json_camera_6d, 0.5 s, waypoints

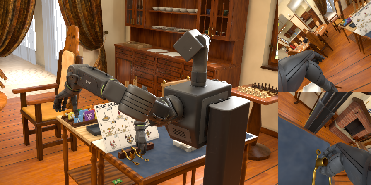R 18 338 1863, -10 94 32, 20 33 -92, 19, tips 12 23 104, 21 55 105, 4 56 105, -8 34 51, -18 33 46. L -276 78 1275, -2 96 28, 71 22 -67, 81, tips 13 10 103, 18 -89 104, 3 -90 105, -11 -90 102, -24 -88 86. Base. Camera 918, 3 -96 -28
{"right": {"position": [0.018, 0.338, 1.863], "rotation": [0.976, 0.027, 0.218, 0.197, 0.330, -0.923], "gripper": 0.019, "thumb": [0.012, 0.023, 0.104], "index": [0.021, 0.055, 0.105], "middle": [0.004, 0.056, 0.105], "ring": [-0.008, 0.034, 0.051], "little": [-0.018, 0.033, 0.046]}, "left": {"position": [-0.276, 0.078, 1.275], "rotation": [0.701, -0.185, 0.688, 0.712, 0.215, -0.668], "gripper": 0.081, "thumb": [0.013, 0.010, 0.103], "index": [0.018, -0.089, 0.104], "middle": [0.003, -0.090, 0.105], "ring": [-0.011, -0.090, 0.102], "little": [-0.024, -0.088, 0.086]}, "base": [0.000, 0.000, 0.000]}

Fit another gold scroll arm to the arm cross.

{"right": {"position": [0.019, 0.317, 1.857], "rotation": [0.965, 0.096, 0.243, 0.190, 0.381, -0.905], "gripper": 0.004, "thumb": [0.015, 0.041, 0.098], "index": [0.019, 0.046, 0.102], "middle": [0.004, 0.045, 0.101], "ring": [-0.009, 0.035, 0.048], "little": [-0.018, 0.034, 0.044]}, "left": {"position": [-0.276, 0.078, 1.275], "rotation": [0.701, -0.184, 0.689, 0.712, 0.216, -0.667], "gripper": 0.081, "thumb": [0.013, 0.010, 0.103], "index": [0.018, -0.089, 0.104], "middle": [0.003, -0.090, 0.105], "ring": [-0.011, -0.090, 0.102], "little": [-0.024, -0.088, 0.086]}, "base": [0.000, 0.000, 0.000]}
